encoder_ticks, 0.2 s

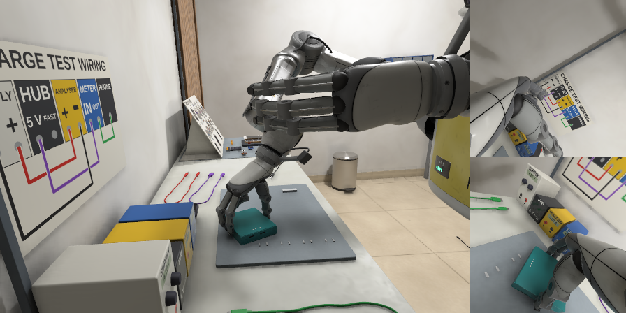R joints 114 35 -108 97 -105 37 -111, 597 66 30, 2 2 -100, 86 51 3, 86, tips 10 -3 134, 26 99 135, 7 99 135, -11 47 60. L joints 34 62 24 143 -129 88 -43, 509 268 347, 75 -66 2, -66 -74 16, 104, tips 9 10 133, 25 -112 135, 6 -113 135, -11 -113 131. Torso joints 599. Base. Camera 535 641 364, 14 -95 -28, -99 -13 -6
3340,2450,816,3155,854,2471,785,86,10,-3,134,26,99,135,7,99,135,-11,47,60,2433,2749,2325,3676,578,3049,1561,104,9,10,133,25,-112,135,6,-113,135,-11,-113,131,599,0,0,2048

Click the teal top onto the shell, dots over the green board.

3331,2444,812,3150,852,2469,784,71,11,25,135,25,85,136,7,85,134,-11,46,61,2435,2749,2323,3674,577,3047,1560,104,9,10,133,25,-112,135,6,-113,135,-11,-113,131,598,0,0,2048
